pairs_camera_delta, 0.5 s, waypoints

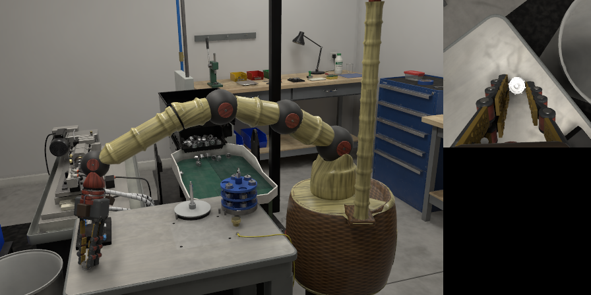R -394 326 1204, -8 100 -2, -93 -7 35, 26. Base. Camera 690, -4 -95 -31

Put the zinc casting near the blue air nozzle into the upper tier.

position x=+24 y=-38 z=-2 rotation rx=+0.2 ry=+0.0 rz=+0.0 grip=-26 | base forward=+0 left=+0 turn_left=+0.0
